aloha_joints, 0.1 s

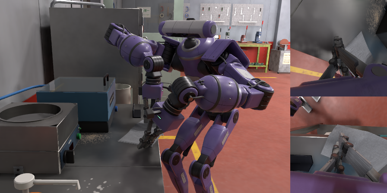R joints 143 42 -101 103 -73 69 -40, 526 91 26, 0 0 -100, 82 57 0, 0. L joints 83 71 -33 80 100 -79 -155, 715 240 21, 17 -50 -85, 0 -86 50, 0. Torso joints 282. Camera 1349 853 425, -69 -68 -25, -70 71 1
[1.449, 1.240, -0.574, 1.388, 1.738, -1.375, -2.698, 0.00, 2.492, 0.725, -1.763, 1.789, -1.277, 1.209, -0.691, 0.00, 0.282]

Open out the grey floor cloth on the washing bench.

[1.443, 1.240, -0.576, 1.391, 1.732, -1.367, -2.702, 0.00, 2.491, 0.724, -1.762, 1.786, -1.277, 1.209, -0.693, 0.00, 0.282]
